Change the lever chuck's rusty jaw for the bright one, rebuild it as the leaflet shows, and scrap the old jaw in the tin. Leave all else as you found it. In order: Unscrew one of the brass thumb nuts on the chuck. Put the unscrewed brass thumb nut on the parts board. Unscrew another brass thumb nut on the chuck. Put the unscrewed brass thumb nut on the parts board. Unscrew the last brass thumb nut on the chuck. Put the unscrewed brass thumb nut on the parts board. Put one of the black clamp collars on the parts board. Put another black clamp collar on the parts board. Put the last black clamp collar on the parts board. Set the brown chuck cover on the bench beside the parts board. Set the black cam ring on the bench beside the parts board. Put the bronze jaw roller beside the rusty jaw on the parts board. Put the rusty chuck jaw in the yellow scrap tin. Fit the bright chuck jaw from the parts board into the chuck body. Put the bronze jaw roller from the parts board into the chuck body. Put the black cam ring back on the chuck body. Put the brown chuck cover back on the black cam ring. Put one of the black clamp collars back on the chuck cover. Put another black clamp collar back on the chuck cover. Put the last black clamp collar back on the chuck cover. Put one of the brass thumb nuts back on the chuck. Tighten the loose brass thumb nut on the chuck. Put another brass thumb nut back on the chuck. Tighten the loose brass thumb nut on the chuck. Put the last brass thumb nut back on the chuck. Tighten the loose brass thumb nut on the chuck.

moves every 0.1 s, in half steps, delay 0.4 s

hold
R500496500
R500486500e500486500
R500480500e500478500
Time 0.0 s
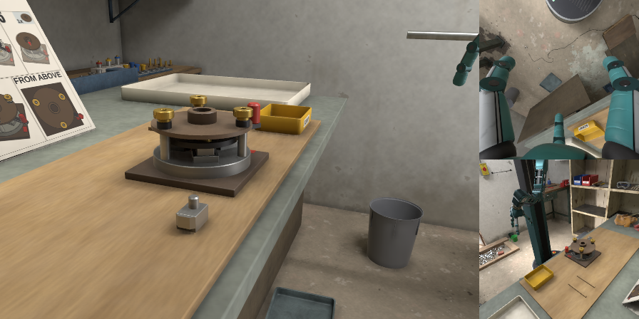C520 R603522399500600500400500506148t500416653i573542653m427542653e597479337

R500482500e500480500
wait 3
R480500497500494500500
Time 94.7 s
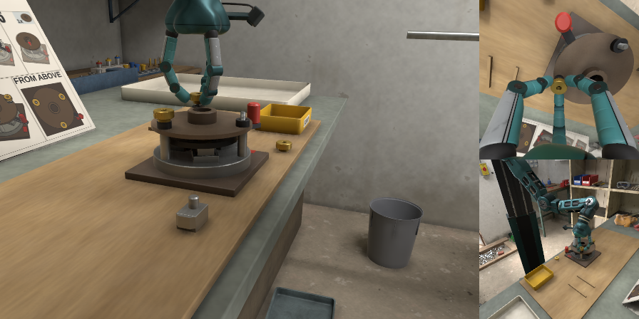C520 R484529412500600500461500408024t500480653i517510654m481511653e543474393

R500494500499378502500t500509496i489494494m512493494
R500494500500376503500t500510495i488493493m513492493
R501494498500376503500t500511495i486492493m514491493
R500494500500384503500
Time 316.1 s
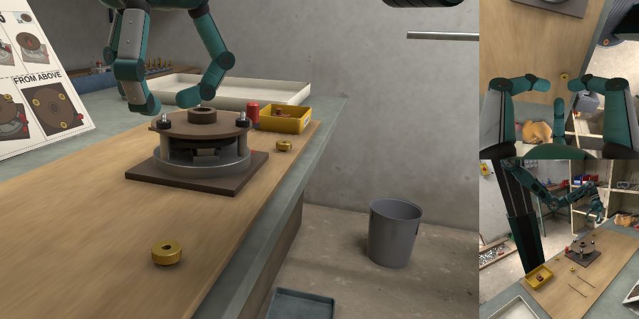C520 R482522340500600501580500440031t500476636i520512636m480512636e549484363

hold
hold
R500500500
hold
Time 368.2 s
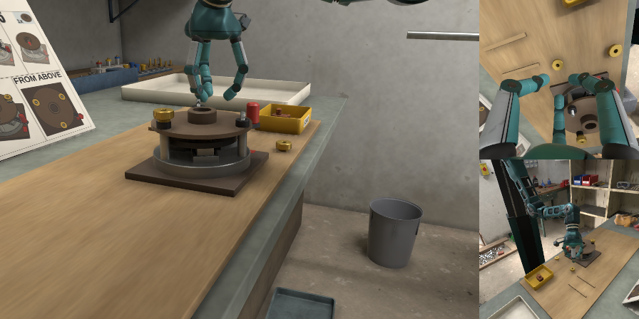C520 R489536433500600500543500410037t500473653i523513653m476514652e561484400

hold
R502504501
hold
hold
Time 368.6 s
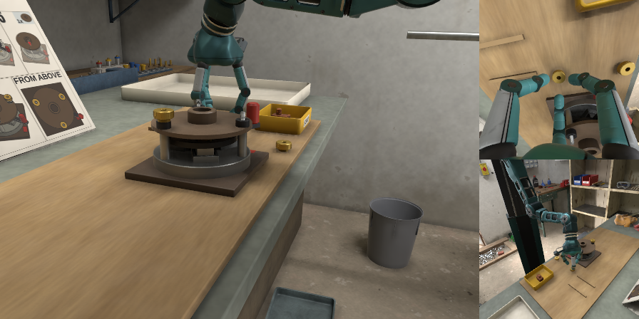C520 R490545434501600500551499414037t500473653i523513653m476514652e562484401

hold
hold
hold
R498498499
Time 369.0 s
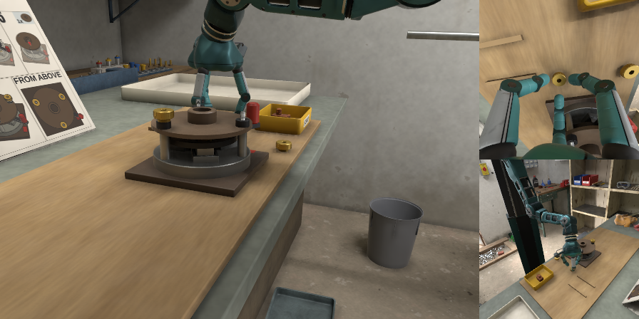C520 R490546434500600500550500414037t500473653i523513653m476514652e562484401

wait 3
R500510500
R498518499
R498526499
R498526499
R500522500
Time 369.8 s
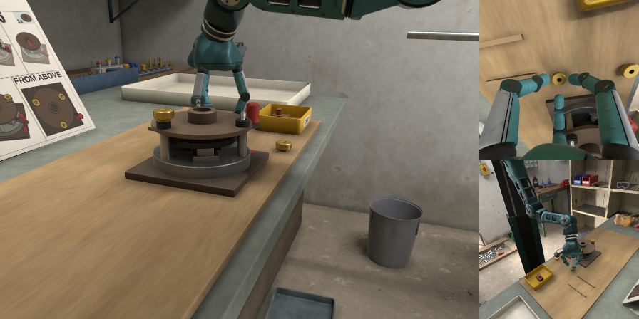C520 R490546434500600500550500414037t500473653i523513653m476514652e562484401

R500516500
R500510500
hold
hold
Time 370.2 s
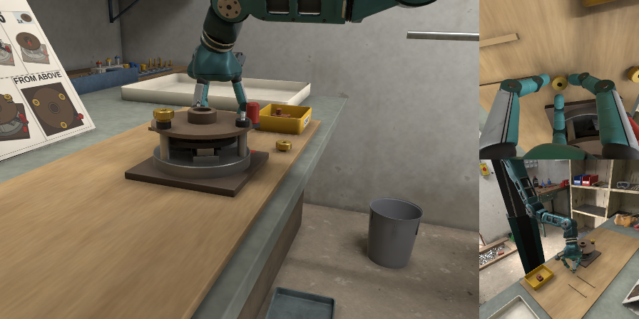C520 R489551434501600500550500414037t500473653i523513653m476514652e561484401

hold
Rt500506500i495497500m504498500
hold
Rt500506500i495497500m504498500
Rt500506500i495497500m504498500
Rt500506500i499500500m504498500
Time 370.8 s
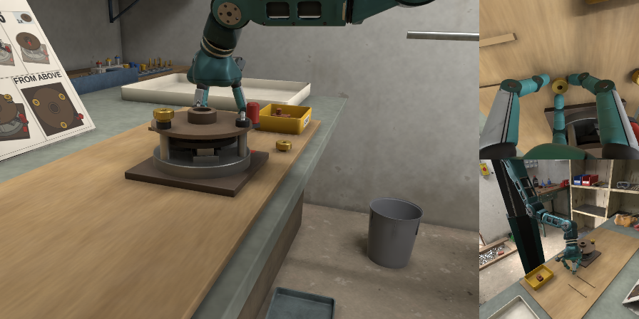C520 R489552434500600500550500414037t500473653i523513653m476514652e561484401

Rt500500499m504498500
Rt500503499i497498499m501499500
Rt500507497i491495496m506497497
Rt500511496i487492494m509495495
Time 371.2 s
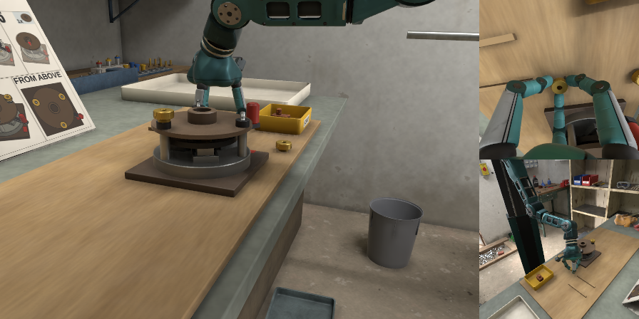C520 R489552434500600500550500414025t500480653i518511653m481511653e561484401

Rm510495495
hold
R500496500
R500490500
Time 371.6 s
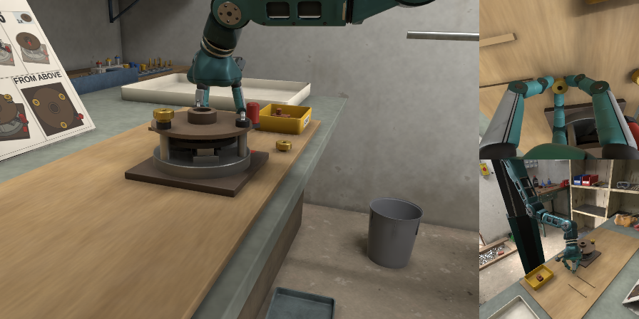C520 R489552434500600500550500414023t500481653i517510653m483510652e561484401

R500482500
R501478498
R500472500500496500500
R500464500500490500500t500510496i488493494m511494495
R498450499500482500500t500512495i486492493m512493494
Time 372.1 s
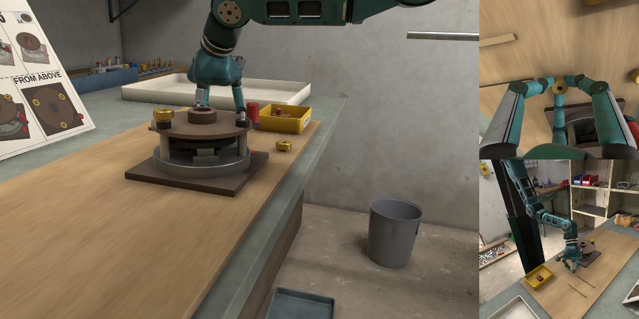C520 R489551434500600500550500414022t500481653i517510653m483510652e561484401

R498438496500474500500t500513494i485491492m513492493
R498430493500468500500
R498428489500464500500
R498430483500464500500
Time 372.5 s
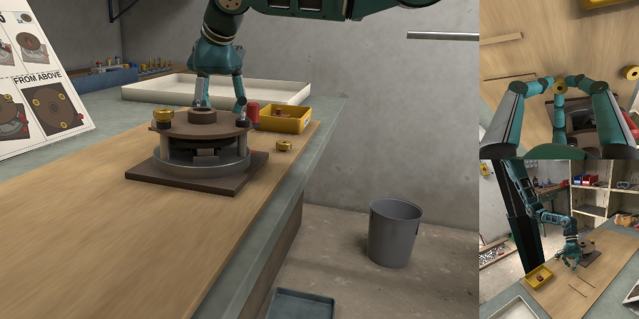C520 R489545433500600500554500416022t500481653i517510653m483510652e563484400

R494434475498466499500
R489446464498466499500
R484460455500468500500
R484478448500470500500
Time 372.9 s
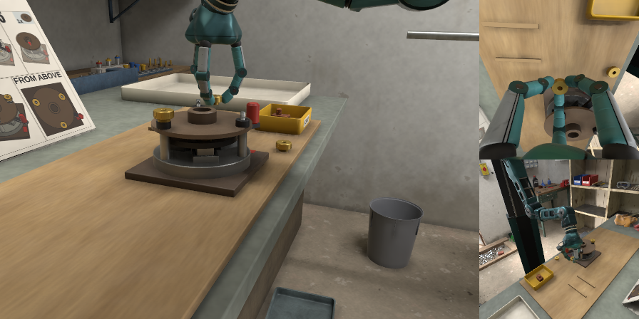C520 R489529431500600501574501433022t500482653i517510653m483510652e564485400

R485490444500470500500
R487502445498474499500
R488510453498480499500
R490514467500486500500
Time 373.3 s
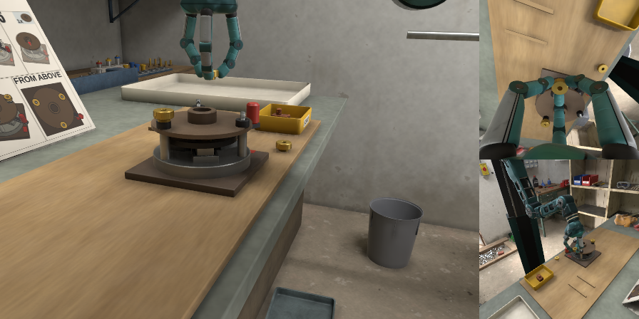C520 R486520423500600501588501452022t500482653i517510653m483510652e562484399

R494514481499492502500
R499512492
hold
R500502500
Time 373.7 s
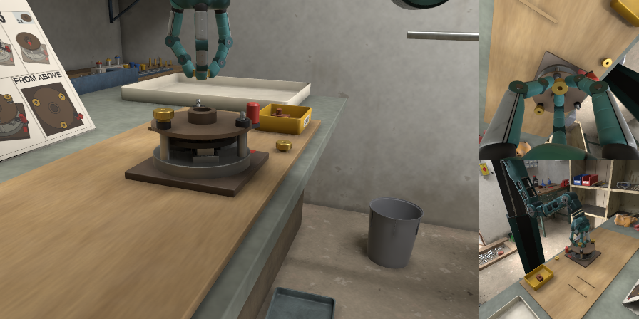C520 R484521414500600501594500465022t500482653i517510653m483510652e562484397

hold
hold
R500500500
hold
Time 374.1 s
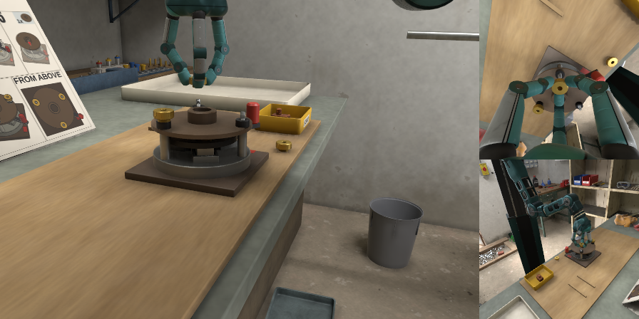C520 R483523412500600500594500467022t500482653i517510653m483510652e563485396

hold
R500502500
R502506501
R502508501
R502510501
R499510502
R499510502
R499510502
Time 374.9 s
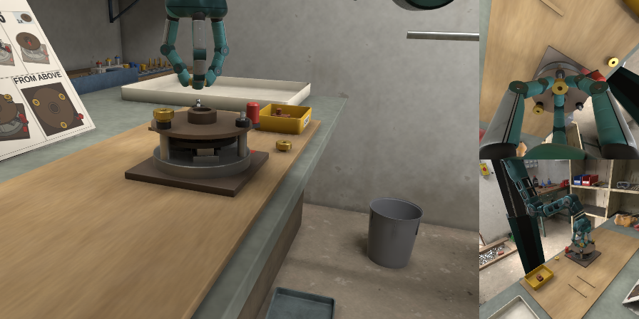C520 R483524412500600500594500467022t500482653i517510653m483510652e563485396

R500510500
R500510500
R500508500
R500508500
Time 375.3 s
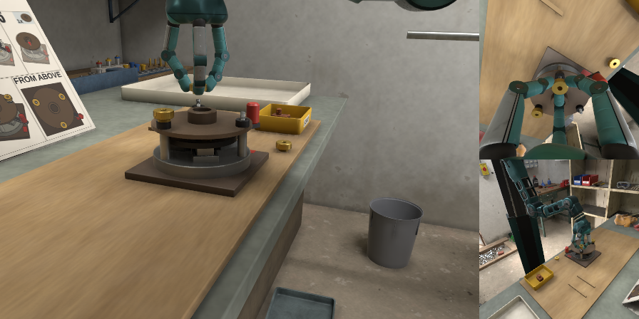C520 R483526412500600500594500467022t500482653i517510653m483510652e563485396

R500508500
R500508500
R500506500
R500504500
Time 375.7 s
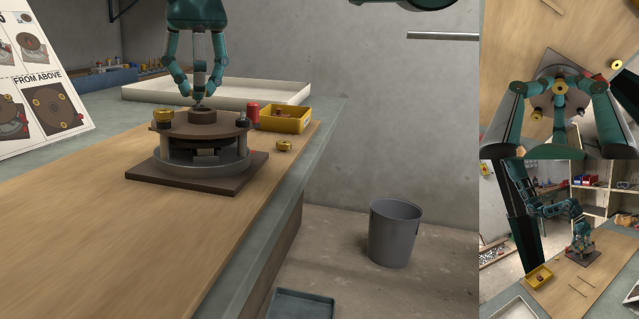C520 R483528412500600500594500467022t500482653i517510653m483510652e564485396

hold
hold
R500504500500536500500t500512495m514492493
R500504500500574500500
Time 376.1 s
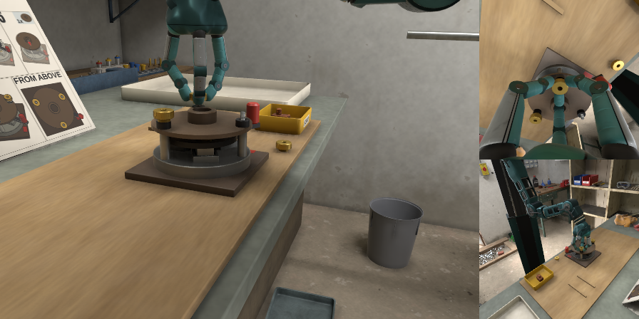C520 R483530412500600500594500467022t500482653i517510653m483510652e564485396

R500504500501604498500
R500504500500618497500
R500504500501626498500
R500504500501628498500
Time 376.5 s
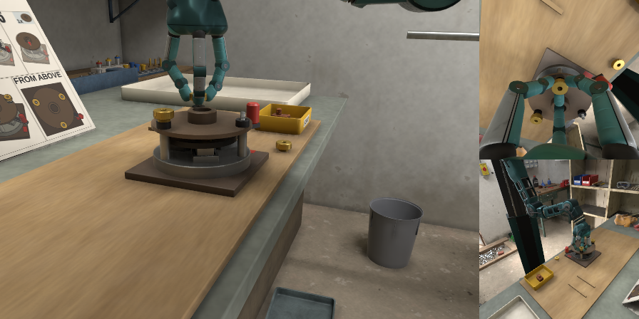C520 R483530412499600500588500452022t500482653i517510652m483510652e563485395

R501504498501628498500
R500502500501620498500
R500496500501578498500
R500492500
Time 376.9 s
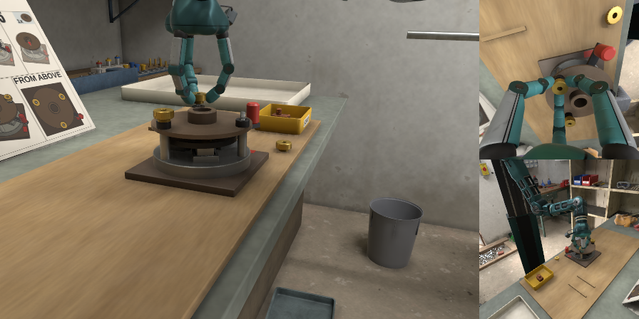C520 R484530412500600500526500403022t500482653i517510652m483510652e552480393

R500492500500506500500
hold
hold
R503498500
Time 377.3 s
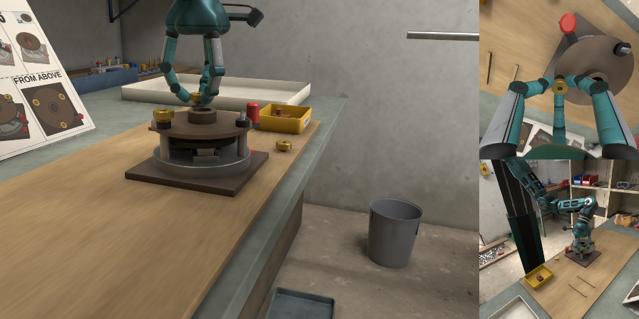C520 R484530412500600500460500408022t500482653i517510653m483510652e543474393

Ri485492493m515492492
hold
hold
hold
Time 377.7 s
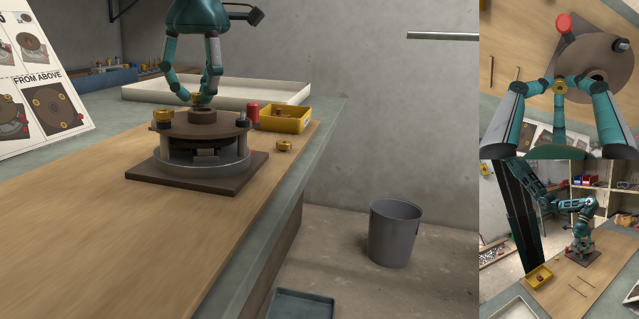C520 R484529412500600500459500409022t500482653i517510653m482510652e543474393

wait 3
R500498500t500511495i486492493m515493492
R500496500500498500500t500505498i493496497m507496497
R498494499500490500500t500499500i500500501m500500501
R498494499500468500500i501500500m499501500
R501496498500444500500t500499499i501501499m499501499
R501498498500422500500t500499499i501501499m498501499
R501502498500410500500t500498499i502501499m497502500
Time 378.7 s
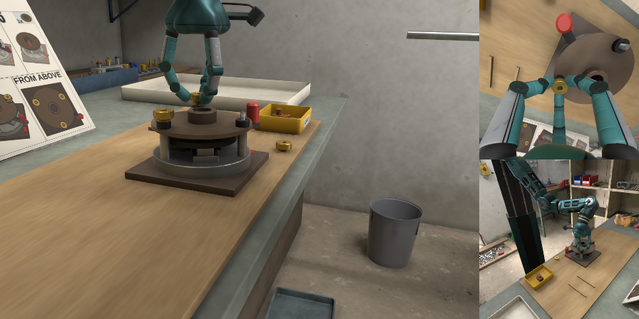C520 R484529412500600500464500407025t500480653i518511654m482511653e543474393

R500502497500404500500t500493500i504503500m495503501
R500502500500402500500m497502500
R500502500499402502500t500497500i502501500m499501500
R502502501499404502500
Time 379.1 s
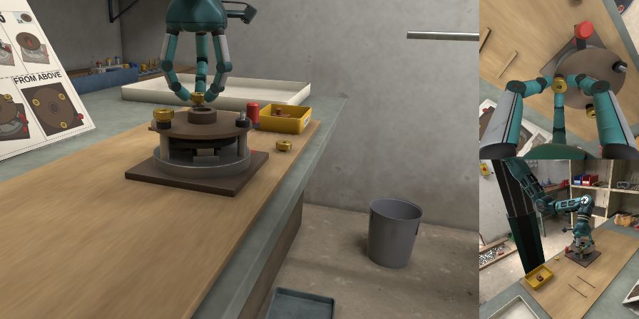C520 R484529412501600500510500401028t500478653i520511653m480512652e551479393

R502502501499404502500
R499502502502410501500
R482500497502442501500
R470500493500484500500
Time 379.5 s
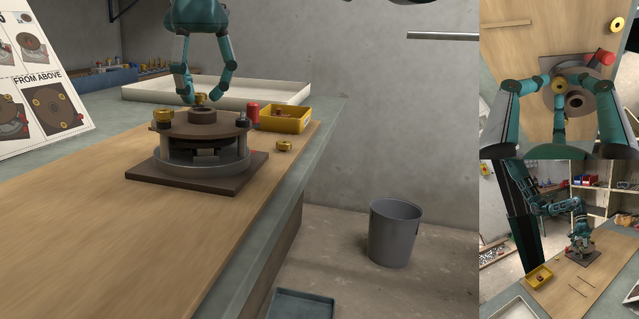C520 R484529412501600500571499430036t500473653i523513653m477513652e560484394

R475500496500540500500
R490500503499588502500
R498500506499614502500i494497498
R500502503500620500500i493496497
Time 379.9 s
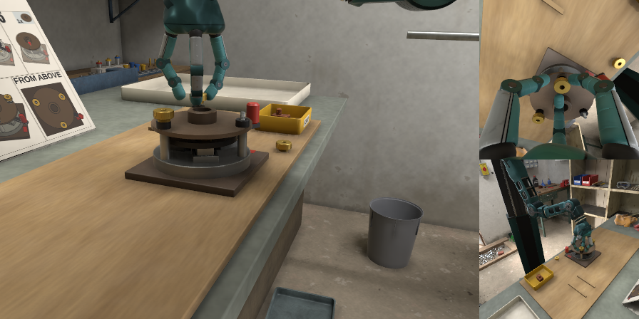C520 R481529411500600501594500465038t500473653i526515654m477513652e561484396

R499502502502620501500i492495497
R495500504502620501500i491495497
R491500508503620500500i490494497
R493498512503608500500
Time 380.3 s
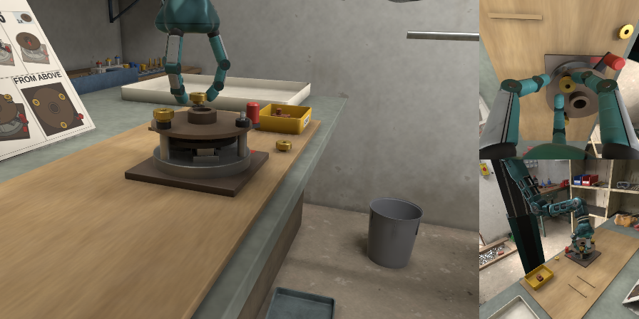C520 R481529413501600499550499414040t500473653i528516654m477513652e554481394

R510498500503540500500i489494497
R525498487501462498500i488493497
R524498488500406500500i489493496
R514498501502384501500
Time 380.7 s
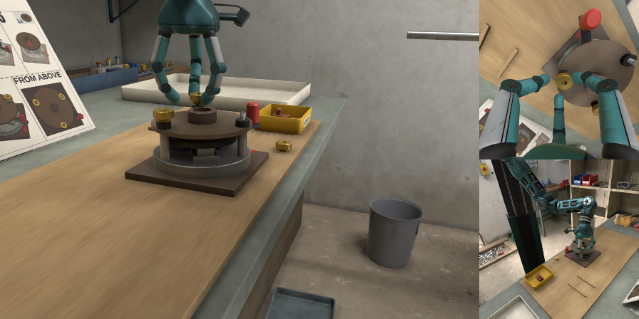C520 R481530413500600499473499404039t500473653i527516653m477513652e541473394

R504498505502376501500i497498499
R499500504500374500500i499499500
R498502503500374500500i501500500
R496502502502382501500i501501500
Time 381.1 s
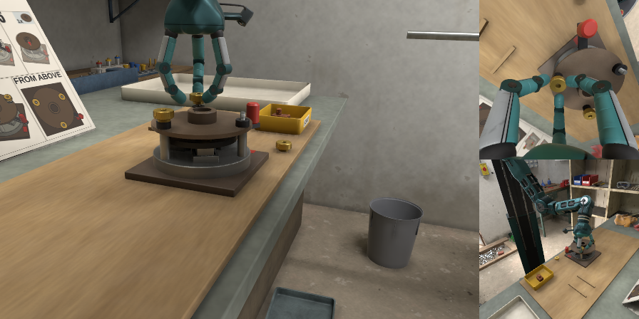C520 R484529411500600499522499403032t500473653i517510650m477513652e553480393

R481500498500424503500i501501500
R469500494500478503500i501501501
R475500496499540502500i500500501
R490502500498588499500i497498499
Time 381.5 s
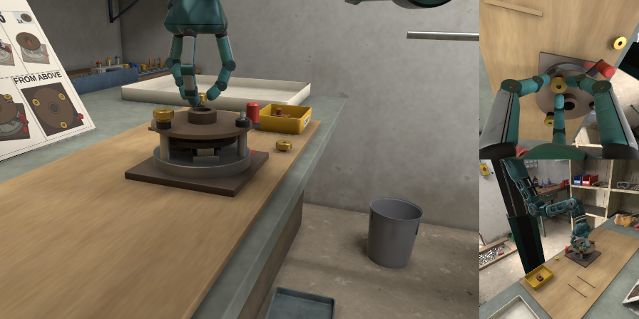C520 R484529412501600500589499454033t500473653i519511651m477513652e563485395

R498504503498614499500
R499504502500620500500i493496498
R497502500502620501500i492495498
R494502501502622501500i491495497
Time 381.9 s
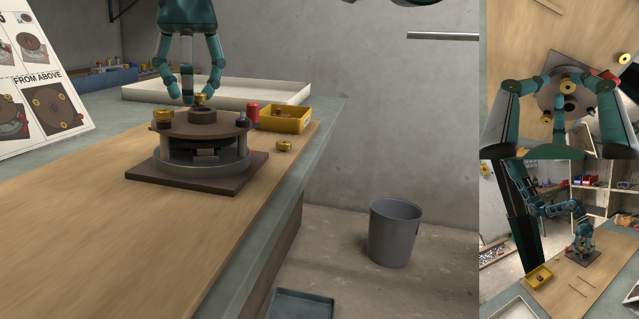C520 R480529412501600500581499441039t500473653i526515654m477513652e558483395

R492500507503622500500i490494497
R494500511503608500500i489494497
R508498499503538500500i489493497
R522498487503462500500i488493496
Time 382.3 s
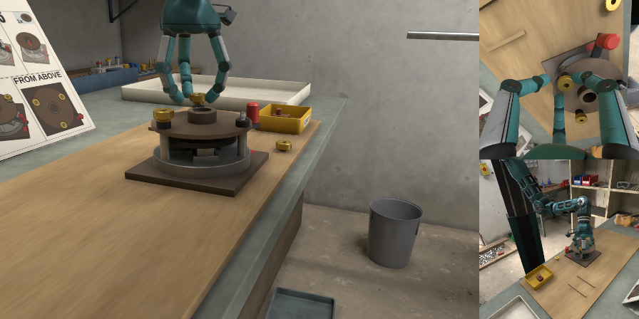C520 R481530413500600499512499401040t500473653i527516654m477513652e548477393

R524500488503408500500i489493496
R514498501503384500500
R504498505500374500500
R501500506500374500500i499499499
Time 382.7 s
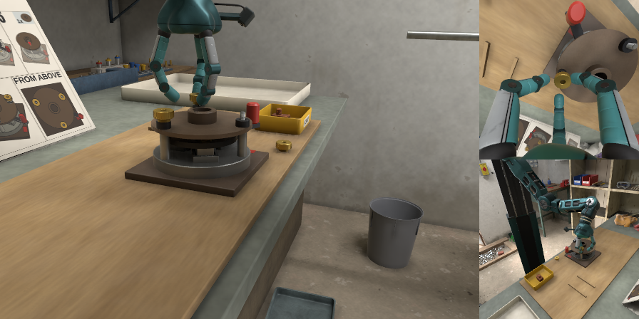C520 R482530412500600499483499402035t500473653i521512652m477513652e545476393

R499502504500374500500i500500499
R496502502500384503500i501500500
R481500496500424503500i501501501
R472500491500476503500i501501501
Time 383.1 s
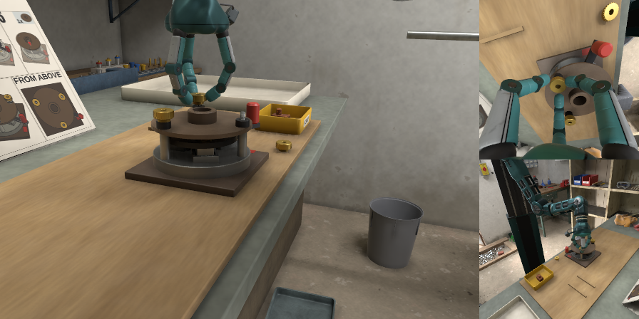C520 R484529411501600499562499422032t500473653i517510651m477513652e559483394

R474498495500540500500
R489502502498588499500i496498499
R495504504500614500500
R499504502502620501500i493496498
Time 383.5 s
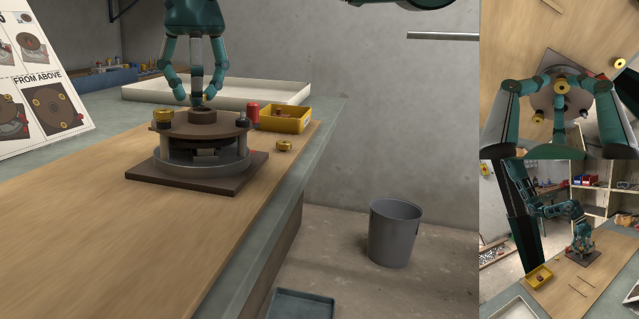C520 R481529411500600501594500465037t500473653i524514653m477513652e561484396

R497502500502622501500i491495497
R495500504502622501500i490494497
R491500508502620501500i490494497
R494500511503606500500i489494497
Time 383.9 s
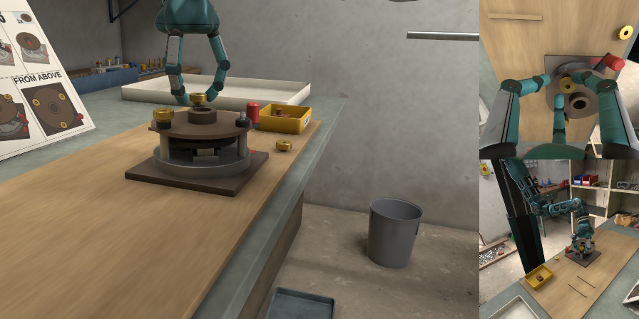C520 R481530413501600500551499414040t500473653i528516654m477513652e554481394

R510500500503532500500i488493496
R526500489503450500500
R524500491503402500500i488493496
R514496501502392501500
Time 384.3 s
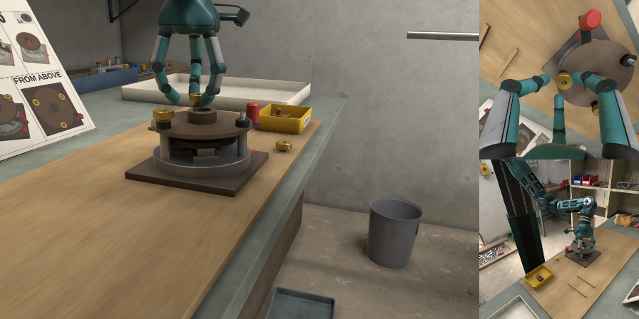C520 R481530413500600499474499403039t500473653i527515653m477513652e542473394

R505498504500390500500i497498499
R501500506500390500500i499499499
R498502503502390501500i501500500
R498502503502396501500i502501500
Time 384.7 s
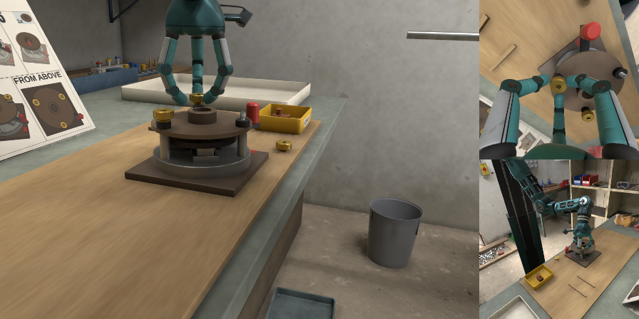C520 R484530411500600500525500403031t500473653i517510651m477513652e553481393

R499500502502422501500i502501501
R500500503499454502500i502501501
R502500501499480502500i503502501
Ri503502501
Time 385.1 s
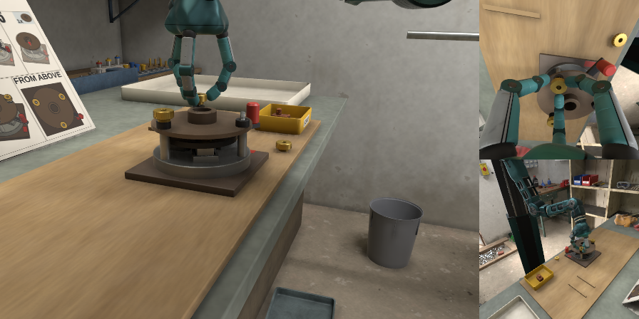C520 R484530412500600500585500447033t500473653i518511651m477513652e563485395

hold
Ri502501501
hold
hold
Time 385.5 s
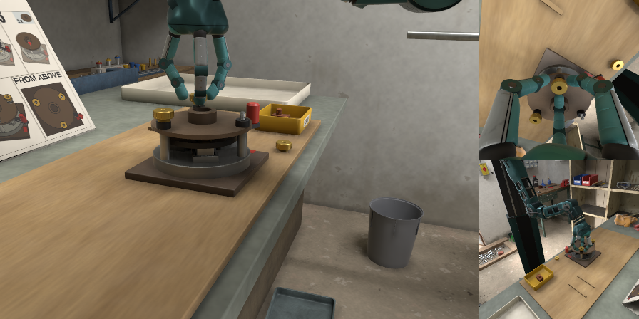C520 R484529412499600500594501467035t500473653i521512652m477513652e564486396

hold
R501502498
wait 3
R484498495
R469498491501506498500
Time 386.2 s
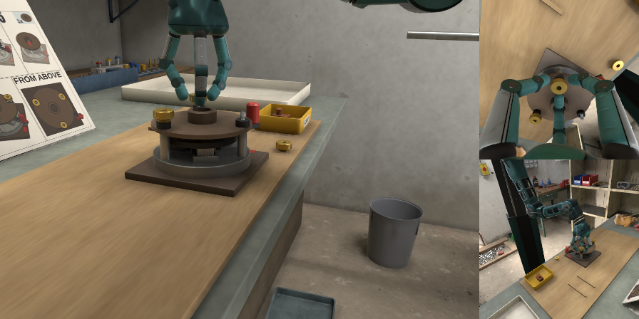C520 R484530412499600500594501466036t500473653i523513653m477513652e565486396

R474500495500544497500
R490500503500588500500
R498500506500614503500i495497498
R499502504502618501500i494496498
R498500503500618500500i493496498
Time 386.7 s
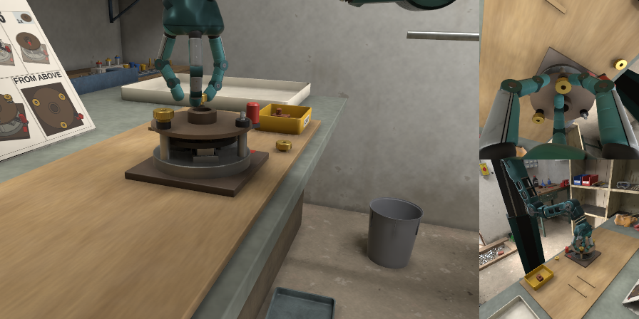C520 R481530411501600501593500463039t500473653i526515654m477513652e560484396

R495498504502620501500i492496498
R492498507502620501500
R494498508503606500500i491495497
R510498497501538498500i490494497
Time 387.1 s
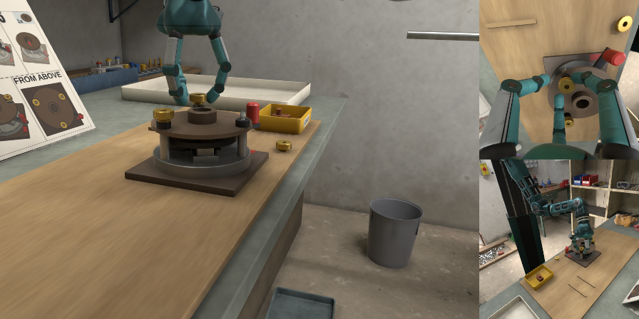C520 R481530413501600500541499409039t500473653i527516653m477513652e551479393

R524500485500460500500i489494496
R524502488500404500500i490494496
R513498500500382500500
R502498504500376500500i502501501
